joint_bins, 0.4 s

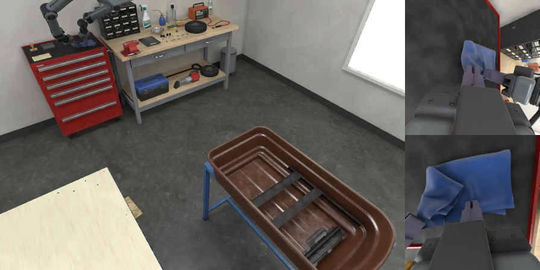R joints 37 -6 -61 46 -28 -63 100, 522 49 995, 29 -8 -96, -27 -96 0, 4. L joints 56 36 -113 64 7 21 111, 553 151 1027, 37 -72 -58, -39 -69 61, 4. Torso joints 753. Base. Camera -1779 1496 2049, 40 -62 -68, -84 -55 0

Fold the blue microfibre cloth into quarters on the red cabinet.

128 128 128 128 128 128 128 0 135 130 121 140 122 104 114 0 128 128 128 128
